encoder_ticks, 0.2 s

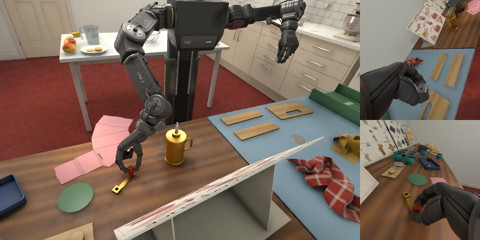R joints 85 35 -118 54 54 -64 147, 686 -424 832, 49 -5 -87, -10 -99 0, 18, tips 12 23 105, 20 54 105, 5 53 105, -9 34 56, -18 33 50. L joints 136 78 -122 131 86 -62 32, 434 249 1042, 0 1 -100, -92 39 0, 18, tips 13 -23 105, 20 -53 106, 5 -55 105, -8 -35 47, -18 -35 43. Torso joints 680. Base. Camera 1102 -435 1316, -75 28 -59, 31 95 7
3020,2443,701,2658,2667,1325,3718,18,12,23,105,20,54,105,5,53,105,-9,34,56,-18,33,50,3595,2936,656,3542,3024,1344,2415,18,13,-23,105,20,-53,106,5,-55,105,-8,-35,47,-18,-35,43,680,0,0,2048

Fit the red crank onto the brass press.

3020,2443,701,2658,2667,1325,3718,2,12,25,105,20,50,105,5,50,105,-9,34,55,-18,33,50,3595,2936,656,3542,3024,1343,2415,4,14,-39,100,18,-43,103,5,-49,103,-9,-35,47,-18,-35,42,680,0,0,2048
